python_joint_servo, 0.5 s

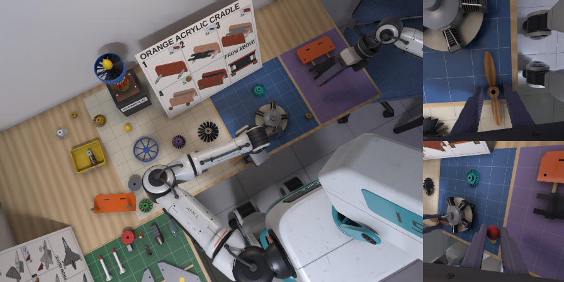R joints 88 74 -96 104 -65 69 -157, 418 -273 126, -1 50 -87, 1 -87 -50, 25. L joints 74 26 -98 118 70 -83 10, 324 59 15, 0 0 -100, -99 -10 0, 39. Torso joints 371. Base. Camera 228 259 1124, 17 -9 -98, -45 -89 0
right.servo_j([1.533, 1.295, -1.670, 1.821, -1.135, 1.210, -2.748])
right.gripper.move(0.025)
left.servo_j([1.295, 0.447, -1.718, 2.052, 1.223, -1.451, 0.173])
left.gripper.move(0.039)
torso.move(0.371)
base.move(0.000, 0.000, 0.000)

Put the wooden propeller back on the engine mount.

right.gripper.move(0.000)
left.servo_j([1.305, 0.450, -1.709, 2.060, 1.236, -1.461, 0.174])
left.gripper.move(0.000)
